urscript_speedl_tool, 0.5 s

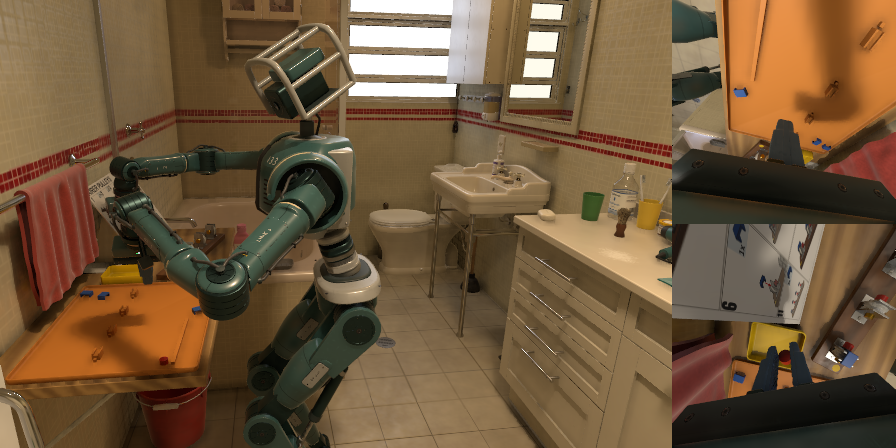R -607 458 1317, -10 98 14, 83 0 56, 17. L -432 453 998, -11 91 39, -97 0 -26, 0. Base. Camera 590, 0 30 95, 100 -2 0

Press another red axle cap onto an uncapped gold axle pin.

speedl(in_tool([0.000, 0.000, 0.000, 0.00, 0.00, 0.00]), a=5) # right
rq_move(234) # right
speedl(in_tool([0.000, 0.000, 0.000, 0.00, 0.00, 0.00]), a=5) # left
rq_move(255) # left
set_base([0.000, -0.002, -0.503])
